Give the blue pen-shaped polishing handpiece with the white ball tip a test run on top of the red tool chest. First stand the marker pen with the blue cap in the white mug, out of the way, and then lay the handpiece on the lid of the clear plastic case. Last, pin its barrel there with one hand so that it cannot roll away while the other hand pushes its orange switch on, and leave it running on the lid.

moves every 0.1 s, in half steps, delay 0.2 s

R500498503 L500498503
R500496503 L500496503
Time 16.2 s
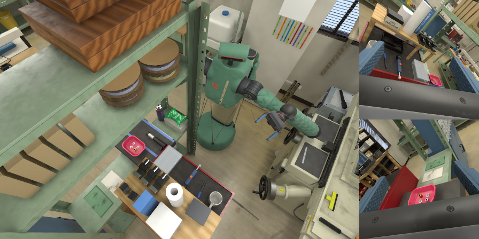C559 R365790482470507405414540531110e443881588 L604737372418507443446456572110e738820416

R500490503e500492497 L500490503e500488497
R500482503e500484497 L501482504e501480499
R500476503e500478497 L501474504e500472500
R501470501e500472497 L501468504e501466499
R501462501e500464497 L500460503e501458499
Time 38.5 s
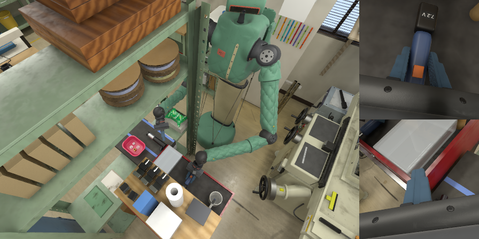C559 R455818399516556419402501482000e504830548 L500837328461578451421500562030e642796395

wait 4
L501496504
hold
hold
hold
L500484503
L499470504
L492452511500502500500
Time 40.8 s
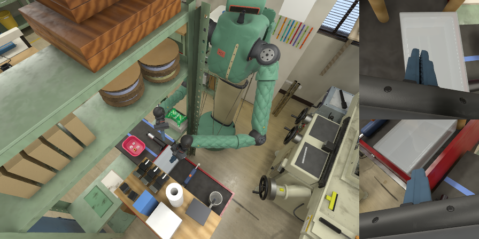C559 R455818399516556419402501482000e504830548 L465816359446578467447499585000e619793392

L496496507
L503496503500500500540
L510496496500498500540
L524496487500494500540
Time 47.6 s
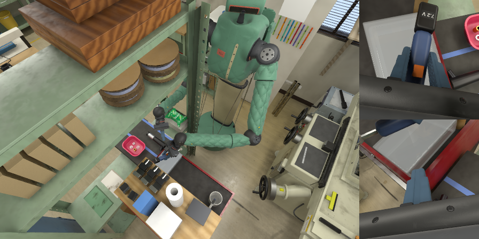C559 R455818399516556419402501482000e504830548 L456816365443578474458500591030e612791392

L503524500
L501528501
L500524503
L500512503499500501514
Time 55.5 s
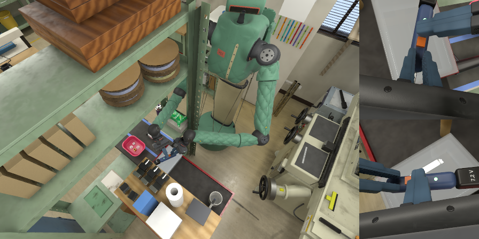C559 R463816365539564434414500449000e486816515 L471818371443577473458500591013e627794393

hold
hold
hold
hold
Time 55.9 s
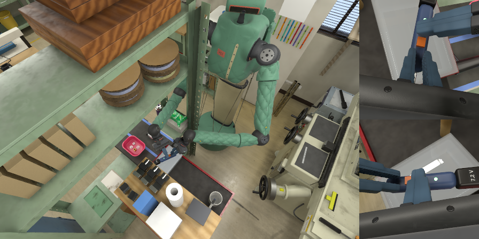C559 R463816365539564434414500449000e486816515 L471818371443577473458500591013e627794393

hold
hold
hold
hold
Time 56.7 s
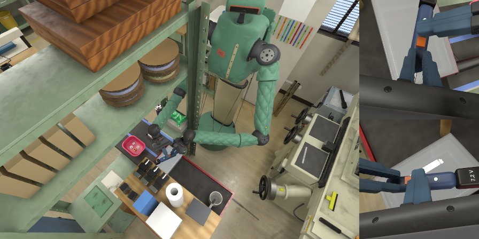C559 R462816365539564434414500449000e486815515 L471818371443577473458500591013e627794393

R493442493e487478468 L501486504
R496422490e485474461 L509466508
R501414490500500500540e481472459 L519446512
R500418492500500500540e480470461 L530432518
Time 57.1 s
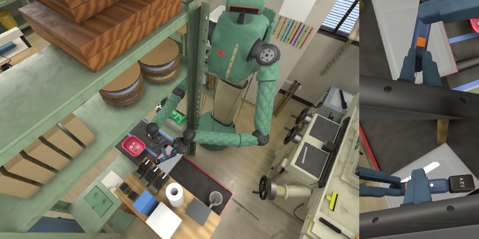C559 R461805363539564434414500449000e483812511 L471815371443578473458500591013e627793392

R500432494500500500540e484472465 L537424522499500499540e513484487
R500456497499500499537 L536430521499500499540
R500478500 L531440519500500500540
R500492503500500500500 L519460512500500500537
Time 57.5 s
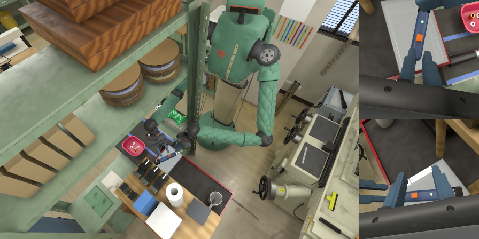C559 R461791361539563433414500449060e481808506 L479800375443578473457501591023e632790389

L510478507
hold
L500496503
hold
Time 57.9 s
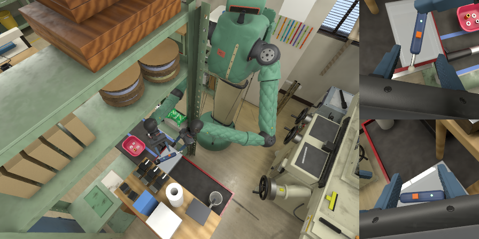C559 R461790361539564434414500449060e480808505 L482795376443578473457500590060e634788387

hold
hold
R500498503
hold
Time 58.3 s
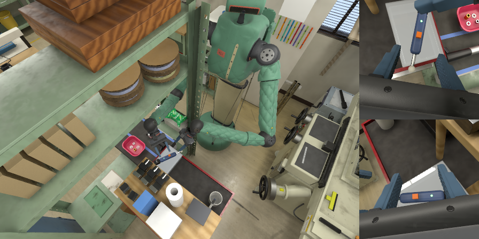C559 R461790361539564434414500449060e480808505 L482795376443578473457500590060e634788387

hold
hold
hold
hold
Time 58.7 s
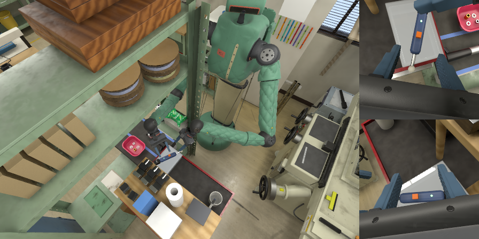C559 R461791361539564434414500449060e480808505 L482795376443578473457500591060e634788387

hold
hold
hold
hold
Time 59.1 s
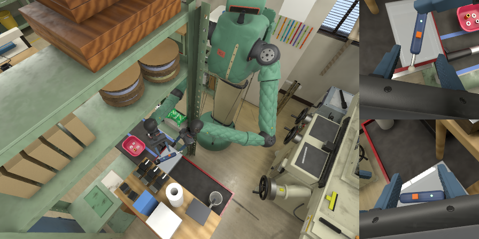C559 R461791361539564434414500449060e480808505 L482795376443578473458500591060e634788387

hold
hold
hold
hold
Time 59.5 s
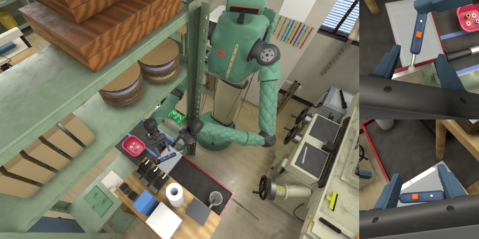C559 R461791361539564434414500449060e480808505 L482795376443578473458500591060e634788387

hold
hold
hold
hold
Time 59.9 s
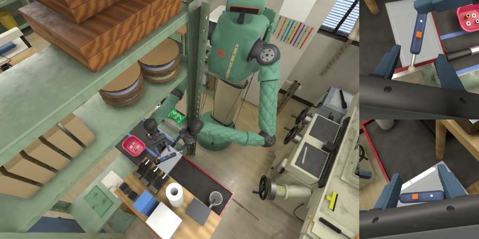C559 R461791361539564434414500449060e480808505 L482795376443578473458500591060e634788387

hold
hold
hold
hold
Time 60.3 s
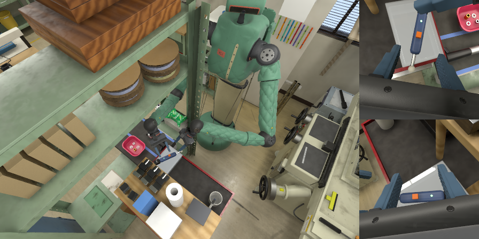C559 R461791361539564434414500449060e480808505 L482795376443578473458500591060e634788387

hold
hold
hold
hold
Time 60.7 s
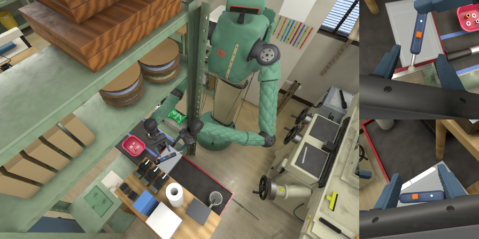C559 R461791361539564434414500449060e480808505 L482795376443578473458500591060e634788387

hold
hold
hold
hold
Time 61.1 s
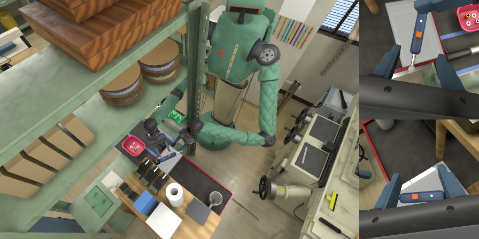C559 R461791361539564434414500449060e480808505 L482795376443578473458500591060e634788387

hold
hold
hold
hold
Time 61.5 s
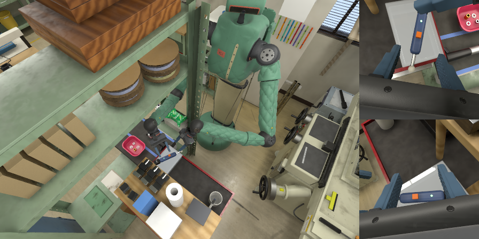C559 R461791361539564434414500449060e480808505 L482795376443578473458500591060e634788387

hold
hold
hold
hold
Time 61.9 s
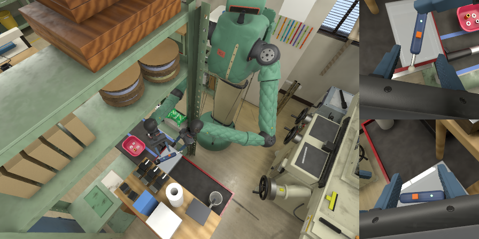C559 R461791361539564434414500449060e480808505 L482795376443578473458500591060e634788387

hold
hold
hold
hold
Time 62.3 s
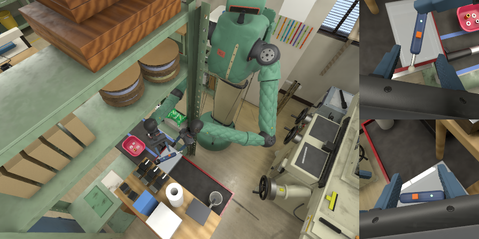C559 R461791361539564434414500449060e480808505 L482795376443578473458500591060e634788387

done
